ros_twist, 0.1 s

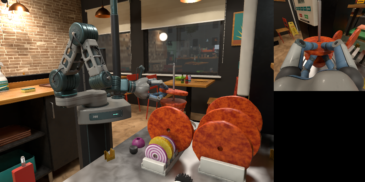R 302 321 208, 3 98 -18, 71 -15 -69, 20, tips 0 -20 154, 20 0 156, 0 19 155, -19 0 154. Base. Camera 1122 -96 382, -93 31 -19, 32 95 -3

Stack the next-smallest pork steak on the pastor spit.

twist: {linear: {x: -0.003, y: 0.000, z: -0.067}, angular: {x: 0.00, y: 0.00, z: 0.00}}
gripper: {position: 0.005}
thumb: {thumb_x: 0.000, thumb_y: 0.000, thumb_z: 0.000}
index: {index_x: 0.000, index_y: 0.000, index_z: 0.000}
middle: {middle_x: 0.000, middle_y: 0.000, middle_z: 0.000}
ring: {ring_x: 0.000, ring_y: 0.000, ring_z: 0.000}
cmd_vel: {linear: {x: 0.000, y: 0.000}, angular: {z: 0.00}}
